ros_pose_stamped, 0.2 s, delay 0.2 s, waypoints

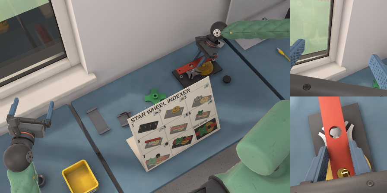R 776 -291 90, 2 52 -86, 100 -3 0, 35. L 661 533 538, 82 -57 -7, -57 -81 -10, 110. Base. Camera -133 554 1647, 47 -27 -84, -52 -85 -1
right_pose: {position: {x: 0.7757, y: -0.2906, z: 0.0902}, orientation: {x: -0.690, y: -0.672, z: -0.194, w: 0.186}}
right_gripper: {position: 0.0353}
left_pose: {position: {x: 0.6608, y: 0.5331, z: 0.5384}, orientation: {x: 0.686, y: -0.253, z: 0.660, w: 0.170}}
left_gripper: {position: 0.1100}
base: {forward: 0.0000, left: 0.0000, turn_left: 0.000}

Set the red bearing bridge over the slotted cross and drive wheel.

right_pose: {position: {x: 0.7753, y: -0.3017, z: 0.0801}, orientation: {x: -0.679, y: -0.683, z: -0.189, w: 0.189}}
right_gripper: {position: 0.0000}
left_pose: {position: {x: 0.6600, y: 0.5329, z: 0.5366}, orientation: {x: 0.686, y: -0.253, z: 0.660, w: 0.170}}
base: {forward: -0.0002, left: -0.0004, turn_left: 0.000}
